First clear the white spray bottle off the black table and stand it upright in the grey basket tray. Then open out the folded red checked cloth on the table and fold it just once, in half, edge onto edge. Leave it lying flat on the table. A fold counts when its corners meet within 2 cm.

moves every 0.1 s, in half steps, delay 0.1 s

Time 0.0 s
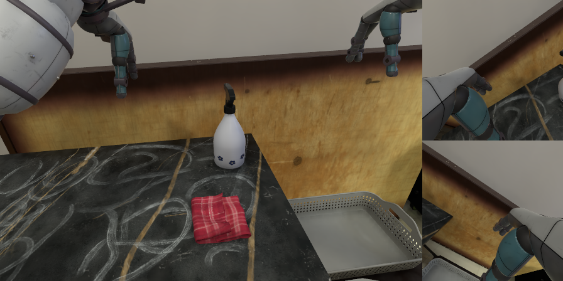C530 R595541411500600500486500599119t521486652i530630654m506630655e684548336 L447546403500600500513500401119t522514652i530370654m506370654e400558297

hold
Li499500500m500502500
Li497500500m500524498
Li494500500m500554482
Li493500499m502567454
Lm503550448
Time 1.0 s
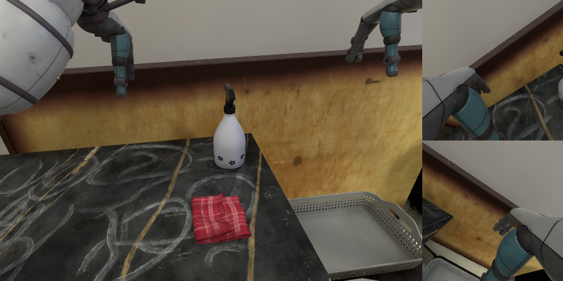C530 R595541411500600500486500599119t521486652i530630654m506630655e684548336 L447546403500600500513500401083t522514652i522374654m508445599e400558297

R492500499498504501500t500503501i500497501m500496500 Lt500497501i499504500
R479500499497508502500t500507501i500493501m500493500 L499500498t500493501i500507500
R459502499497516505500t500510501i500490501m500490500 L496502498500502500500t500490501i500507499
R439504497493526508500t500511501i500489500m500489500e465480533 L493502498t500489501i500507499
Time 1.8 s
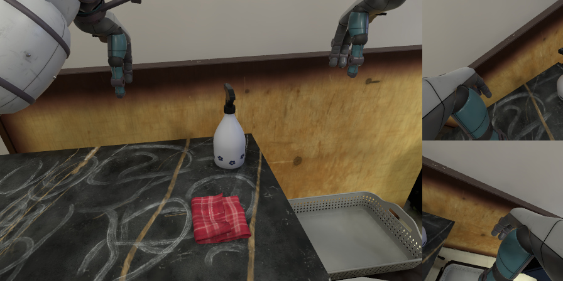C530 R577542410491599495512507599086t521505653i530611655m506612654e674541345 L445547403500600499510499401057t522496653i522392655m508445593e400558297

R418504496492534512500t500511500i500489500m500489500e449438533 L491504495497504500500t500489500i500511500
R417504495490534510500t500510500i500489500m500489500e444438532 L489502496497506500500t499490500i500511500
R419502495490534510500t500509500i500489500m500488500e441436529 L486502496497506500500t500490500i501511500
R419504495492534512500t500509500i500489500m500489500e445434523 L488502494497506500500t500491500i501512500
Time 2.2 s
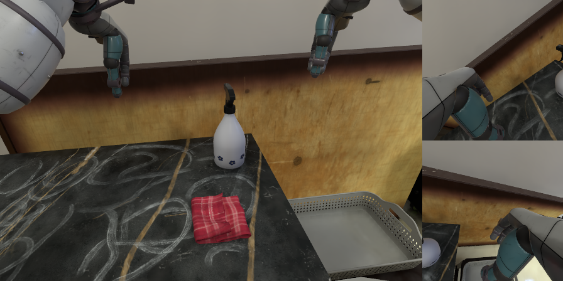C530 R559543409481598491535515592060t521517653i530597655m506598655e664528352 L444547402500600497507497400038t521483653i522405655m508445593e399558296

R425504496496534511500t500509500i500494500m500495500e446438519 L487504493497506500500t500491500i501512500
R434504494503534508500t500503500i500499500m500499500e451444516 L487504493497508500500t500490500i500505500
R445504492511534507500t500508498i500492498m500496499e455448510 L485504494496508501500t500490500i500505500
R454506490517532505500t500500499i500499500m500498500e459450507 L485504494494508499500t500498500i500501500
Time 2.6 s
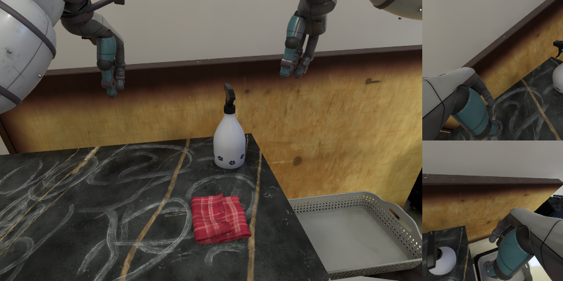C530 R544544408473596496556519581045t522525654i530590655m506591655e652515356 L441548400499600494502494400021t521472654i523417655m508445593e398557294

R460502491518532504500t500501500i500499500m500499500e458448505 L485500494496508498500t501492498i502512498m500500498
R460504491520532502500t501510498i500495499m500497499e457446504 L485504491497508500500t500499500i500502500m500500499
R458502492520532502500t500500501i500501500m500500501e448440503 L485504494496506501500t500496500
R458508492520532502500t500502500i500499500m500499500e441444503 L485506494496506501500t500496499i500502499
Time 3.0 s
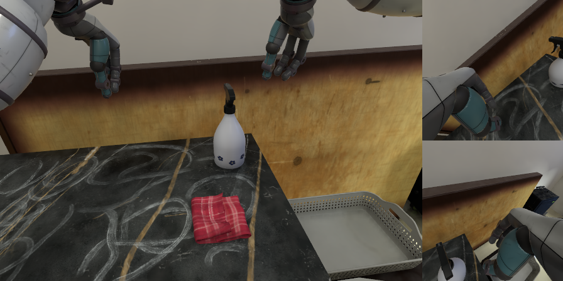C530 R535545407471595515572511568034t522531652i530584654m506587654e644505357 L438549399499600492496492400012t522466653i524423654m508445592e397557292

R458508492520532502500t499495502i500505501m500502501e431448503 L489502496496506501500t501483495i502515495m500500497
R458508492520532502500m500501500e429446500 L489504496497506500500t499500500i500499500m500500501
R457506491520532502500t500498500i500502500e419444498 L491504495497506500500t499503502i499493502
R455504492518532501500e415446496 L488502494497504500500t499508503m500500502
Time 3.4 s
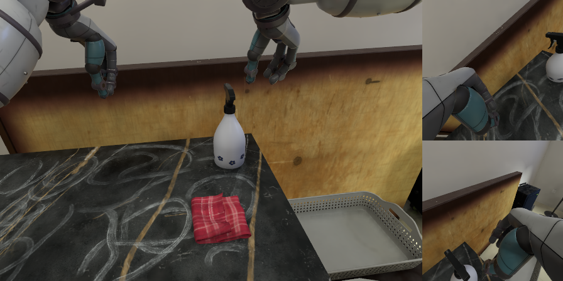C530 R527546407475591534586505551040t521528654i530588655m506588655e631494358 L435550398499599489492489401002t522459651i524428653m508445591e397557292

R455506492517532502500e412462498 L492502496497504500500
R457506494518532504500e411470497 L493502498497504500500
R458508495520532502500e410470492 L496502498497504500500
R459508494518530501500e409474491 L496500498
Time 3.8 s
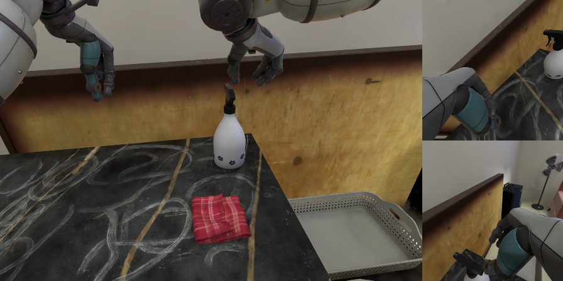C530 R519547406483584551595501530040t521527653i530588654m506588655e614485357 L433550397498599487489487402011t521464653i523420655m508445593e396557291

R465506494514524502500 L496500498500502500500
R476504496510518503500 L496500498
R487504500506512501500
L501500502
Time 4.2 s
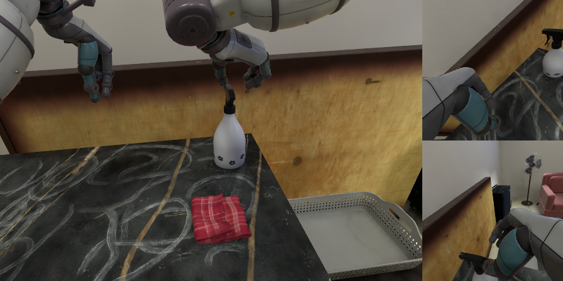C530 R513548405491579561599500514040t521527653i530588654m506588655e599483356 L432550396498599486488486402011t521464653i523420655m508445593e396557291

hold
hold
R500500500m500499500
R499510508t500504500i500497500m500496500 L500500500
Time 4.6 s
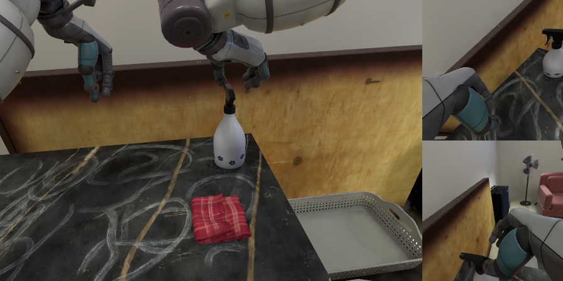C530 R512548405492579561599500513040t521527653i530588654m506588655e597483356 L433550396498599486488486402011t521464653i523420655m508445593e396557291

R496520518i500498500m500498500
R493530526t501516497i500491498m500495498
R491536530t500501500i500499500m500498500
R490540533t500505499i500497499m500497499
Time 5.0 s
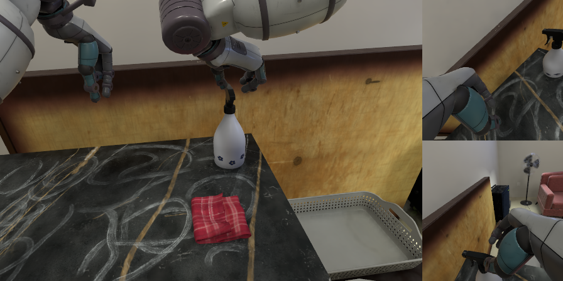C530 R511553409492579561599500513027t522536652i530583654m506584654e596485357 L433550396498599486488486402011t521464653i523420655m508445593e396557291

R493538533t501512497i500491498m500494499
R494532528t500498501i500501501m500500501
R496524521t499493502m500502501
R497512512t499487503
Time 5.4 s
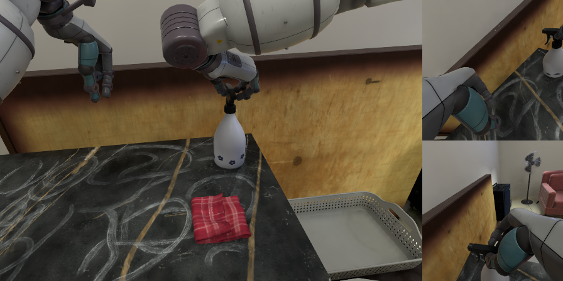C530 R510560416492579561599500513020t522540652i530580654m506581654e593490359 L433550396498599486488486402011t521464653i523420655m508445593e396557291

Rt500493501
R500500500t500498500
Rt500501500
Rt500504500i500498500m500498500
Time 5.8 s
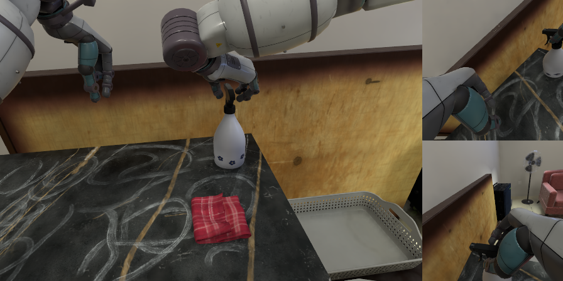C530 R510561417492579561599500513033t521531653i530584655m506584655e592492360 L433550396498599486488486402011t521464653i523420655m508445593e396557291

Rt500506500i500494500m500495500
Rt500506500m500495500
Rt500505500i500494500m500495500
Rt500505500i500494500m500495500
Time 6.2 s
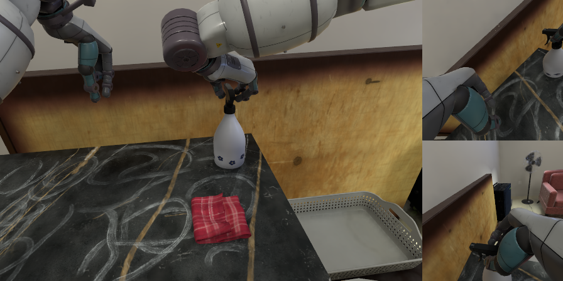C530 R510561417492579561599500513022t522537653i530579655m506579655e592492360 L433550396498599486488486402011t521464653i523420655m508445593e396557291

Rt500505500i500494500m500495500
Rt500505500i500494500m500495500
Rt500505500i500499500m500495500
Rt500507498i500494498m500498499
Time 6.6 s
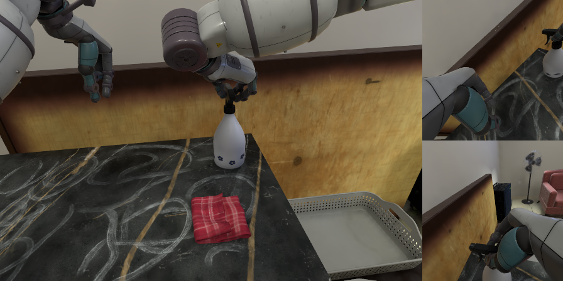C530 R510561417492579561599500513013t522541654i530574655m506574655e592492360 L433550396498599486488486402011t521464653i523420655m508445593e396557291

Rt502521492i500486494m500494496
Rt504533485i499477490m501490494
Rt504537483i499475489m501488494
hold
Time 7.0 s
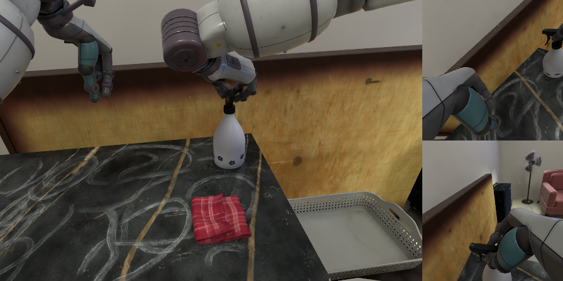C530 R510561417492579561599500513009t522543653i529572654m506573654e592492360 L433550396498599486488486402011t521464653i523420655m508445593e396557291

Ri500475489
Rt505535484m500488495
hold
hold
